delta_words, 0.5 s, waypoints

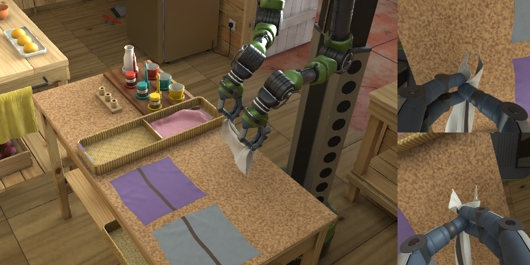R 147 1001 1390, 4 100 1, 94 -4 34, 0, tips 0 -2 141, 12 3 144, -12 6 145. L 210 1000 1221, -2 100 -1, -94 -2 -34, 0, tips 0 2 141, 12 -7 145, -12 -4 144. Base. Camera 1183, 2 61 79, 100 -3 0

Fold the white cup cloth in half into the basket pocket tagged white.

R right 1 near 1 tipaway 0t500511494i500491495m500487494 L right 1 near 1t500490495i500513494m500509495 B506448490
